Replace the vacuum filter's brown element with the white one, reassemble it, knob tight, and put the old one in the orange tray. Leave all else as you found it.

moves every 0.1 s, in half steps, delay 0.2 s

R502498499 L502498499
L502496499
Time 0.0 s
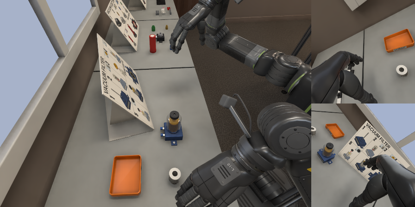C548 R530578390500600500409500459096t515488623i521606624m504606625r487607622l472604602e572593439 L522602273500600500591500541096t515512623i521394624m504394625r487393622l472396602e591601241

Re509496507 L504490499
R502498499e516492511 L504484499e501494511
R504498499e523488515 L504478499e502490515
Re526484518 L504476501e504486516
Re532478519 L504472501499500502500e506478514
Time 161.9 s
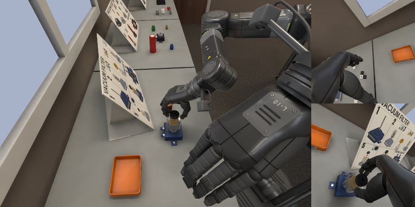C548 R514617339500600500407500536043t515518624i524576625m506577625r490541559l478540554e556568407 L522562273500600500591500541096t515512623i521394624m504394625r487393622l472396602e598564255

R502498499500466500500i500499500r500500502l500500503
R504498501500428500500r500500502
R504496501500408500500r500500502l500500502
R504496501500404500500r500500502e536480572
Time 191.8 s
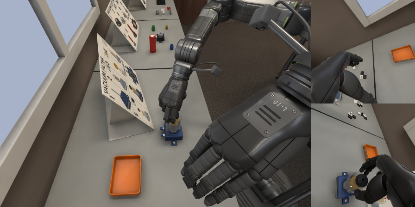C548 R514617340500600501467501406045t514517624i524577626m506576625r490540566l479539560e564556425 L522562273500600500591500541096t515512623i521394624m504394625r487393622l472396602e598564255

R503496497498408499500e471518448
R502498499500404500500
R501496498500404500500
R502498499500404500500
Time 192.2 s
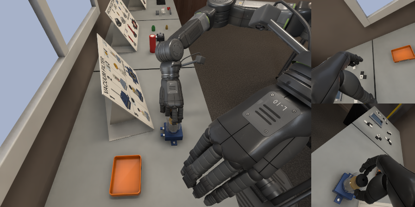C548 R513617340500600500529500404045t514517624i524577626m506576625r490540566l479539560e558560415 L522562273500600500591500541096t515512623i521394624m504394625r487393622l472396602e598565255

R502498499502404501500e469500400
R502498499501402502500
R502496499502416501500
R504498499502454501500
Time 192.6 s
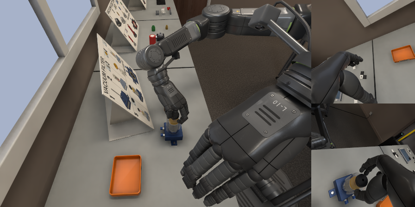C548 R513617340500600499579500439045t514517624i524577626m506576625r490540566l479539560e551561395 L522562273500600500591500541096t515512623i521394624m504394625r487393622l472396602e598565255

hold
hold
R502498501502500501500t501504500i500495500m500496500
Rt501505500i500494500m500495500
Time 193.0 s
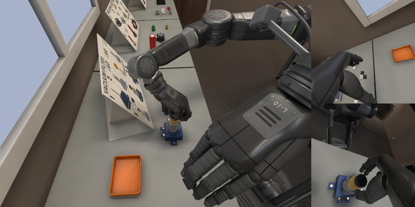C548 R513617339500600499593500464045t514517624i524577626m506576625r490540566l479539560e550561389 L522562273500600500591500541096t515512623i521394624m504394625r487393622l472396602e598565255

Ri500494500m500495500
Rt500504500i500494500m500495500
Ri500494500m500495500
R504496501t500503500i500494500m500495500
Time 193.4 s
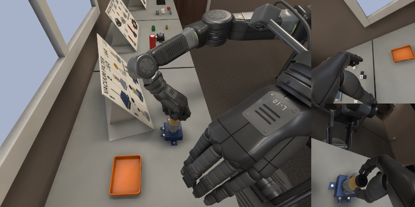C548 R513617339500600500593500464034t515522624i524570626m506571625r490540566l479539560e550561388 L522562273500600500591500541096t515512623i521394624m504394625r487393622l472396602e598565255

Rt500503500i500500499m500495500
Rt500501500m500501500
Rt501508498i499493498m500496498r500500499l500500499
Rt501517496i498487498m500491497r500500497l500500497
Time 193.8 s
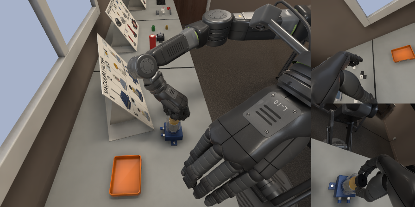C548 R513617340500600500593500464029t515524624i524568625m506568626r490540566l479539560e550561389 L522562273500600500591500541096t515512623i521394624m504394625r487393622l472396602e598565255

R502498499500512500500t502518495i498487497m500489496
R502500499500540500500t502520494i498486496m499488495r500500497l501500497e506498537
R502500501500566500500t503523493i498486496m499488495r500500497l501501498
R504500501500578500500t503526492i497485496m499487495r500500497l501501498
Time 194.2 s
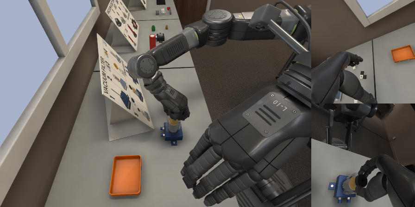C548 R513617339500600500588500453026t515525624i524566625m506566625r490540563l479539557e551561392 L522562273500600500591500541096t515512623i521394624m504394625r487393622l472396602e598565255

R504498501500580500500i497485495r500500497l500500498
R502498501500580500500r500500497l500500498e530494581
R502500501499580502500t504526491l500500498
R502500501499580502500
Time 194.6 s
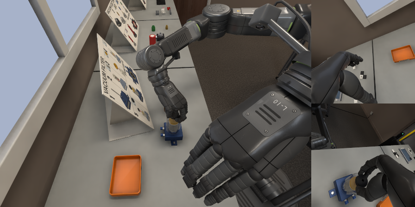C548 R514617339500600500556500417025t514526624i524565626m505566625r490540560l479540554e555560409 L522562273500600500591500541096t515512623i521394624m504394625r487393622l472396602e598564255

R504500501500580500500r500501498l500501498
R504500501500580500500e529480552
R504500501499578502500
R504500499499576502500r499502499l500501499
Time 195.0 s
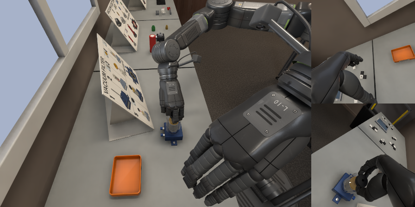C548 R514617339500600501502501400025t514526624i524565625m505566625r491540557l479541552e562558421 L522562273500600500591500541096t515512623i521394624m504394625r487393622l472396602e598564255

R504498499500574500500
R504498499500572500500
R504500499500572500500e505504505
R504498499500574500500
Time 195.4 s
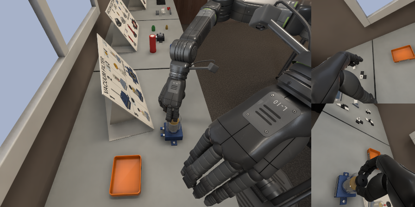C548 R513617339500600500450500413025t514526624i524566625m505566625r490542556l478542551e565554426 L522562273500600500591500541096t515512623i521394624m504394625r487393622l472396602e598564255

R504500499500578500500
R504500499501580502500
R504500499502582501500e472500457
R504500499502580501500
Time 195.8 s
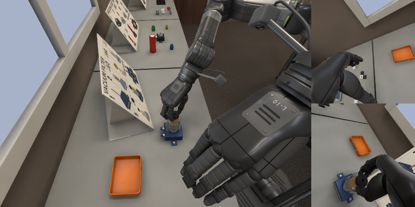C548 R513617339500600499409500458025t515526624i524566625m505567625r490542556l478542551e563556423 L522562273500600500591500541096t515512623i521394624m504394625r487393622l472396602e598564255

R504500499502580501500
R504500499500580500500
R504500499500576500500e471500434
R504500499502550499500
